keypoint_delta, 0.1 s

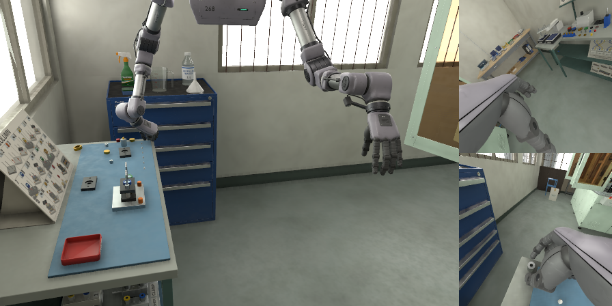R -382 689 1687, -14 90 40, 98 7 19, 16, tips 15 25 124, 22 69 126, 5 43 74, -11 40 66, -27 37 59. L 421 434 937, 0 100 0, 0 0 100, 96, tips 15 12 123, 26 -105 124, 5 -106 125, -16 -106 122, -40 -102 103. Base. Camera 703, 1 41 91, 100 -3 0

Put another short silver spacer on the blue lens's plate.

R500500500504500501495500499t500500500i500499500m500500499r500500500l500500500 L500500500 B500500500
